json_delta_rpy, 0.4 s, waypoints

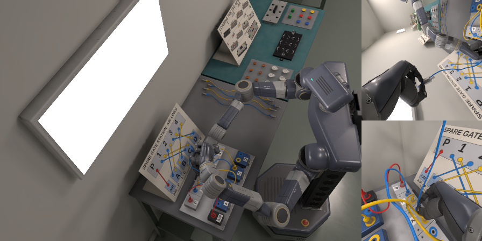R 573 207 93, -14 49 -86, 96 29 1, 1, tips 15 34 124, 17 56 125, 7 44 66, -10 42 59, -22 41 53. L 581 260 437, 79 -43 -43, 47 88 -3, 0, tips 17 -35 107, 19 -54 108, 7 -45 62, -10 -43 55, -22 -42 51. Base. Camera 416 885 1633, 16 -53 -83, -98 -14 -11

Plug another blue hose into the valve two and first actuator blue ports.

{"right": {"position": {"x": 1.7, "y": -0.3, "z": -4.7}, "rotation": {"roll": -0.7, "pitch": 0.4, "yaw": 0.0}, "grip": 0.00, "thumb": {"thumb_x": 0.8, "thumb_y": 5.0, "thumb_z": -1.2}, "index": {"index_x": 0.5, "index_y": -4.7, "index_z": -1.4}, "middle": {"middle_x": -0.1, "middle_y": 0.0, "middle_z": 0.3}, "ring": {"ring_x": -0.2, "ring_y": 0.2, "ring_z": -0.1}, "little": {"little_x": 0.5, "little_y": 0.0, "little_z": 0.2}}, "left": {"position": {"x": -0.1, "y": 0.0, "z": 0.1}, "thumb": {"thumb_x": 1.7, "thumb_y": -8.0, "thumb_z": -4.0}, "index": {"index_x": 1.1, "index_y": 7.1, "index_z": -4.2}, "middle": {"middle_x": 0.0, "middle_y": 0.0, "middle_z": 0.8}, "ring": {"ring_x": -0.1, "ring_y": -0.2, "ring_z": -0.2}, "little": {"little_x": 0.5, "little_y": 0.4, "little_z": 0.7}}}
